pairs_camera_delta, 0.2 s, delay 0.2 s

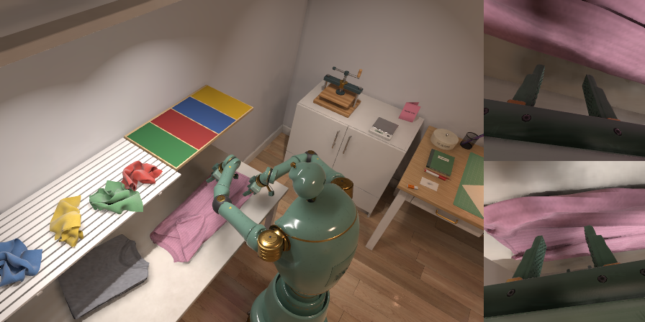R 31 162 1889, -55 43 72, -40 62 -68, 54. L -174 92 1941, -60 38 71, -40 62 -67, 54. Base. Camera 2302, 8 -71 -70

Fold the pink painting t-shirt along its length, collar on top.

R: position x=+0 y=+0 z=-1 | L: position x=+0 y=+0 z=-1 rotation rx=+0.2 ry=-0.3 rz=+0.3 | base forward=+34 left=-13 turn_left=-5.7
